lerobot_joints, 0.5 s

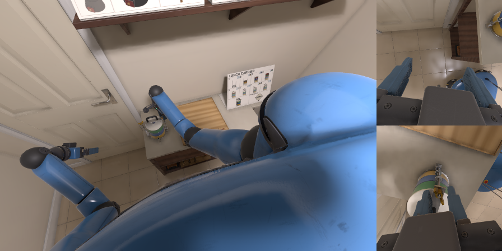R joints -10 30 72 0 -102 85, 602 -127 201, 0 1 -100, -97 -25 0, 30. L joints 22 14 107 20 -103 -43, 549 323 278, 38 -20 -90, -48 -88 0, 94. Torso joints 806. Base. Camera 88 -33 935, 43 -24 -87, -49 -87 0
{"right_j1.pos": -9.5, "right_j2.pos": 29.7, "right_j3.pos": 72.5, "right_j4.pos": 0.3, "right_j5.pos": -102.4, "right_j6.pos": 85.3, "right_grip.pos": 32, "left_j1.pos": 21.7, "left_j2.pos": 13.8, "left_j3.pos": 107.4, "left_j4.pos": 19.8, "left_j5.pos": -103.4, "left_j6.pos": -42.6, "left_grip.pos": 100, "t1.pos": 806.0, "forward.pos": 0.0, "left.pos": 0.0, "turn_left.pos": 0.0}

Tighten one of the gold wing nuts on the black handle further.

{"right_j1.pos": -9.5, "right_j2.pos": 29.8, "right_j3.pos": 72.3, "right_j4.pos": 0.3, "right_j5.pos": -102.2, "right_j6.pos": 85.3, "right_grip.pos": 0, "left_j1.pos": 21.7, "left_j2.pos": 13.8, "left_j3.pos": 107.4, "left_j4.pos": 19.8, "left_j5.pos": -103.4, "left_j6.pos": -42.6, "left_grip.pos": 100, "t1.pos": 806.0, "forward.pos": 0.1, "left.pos": -0.2, "turn_left.pos": 0.0}
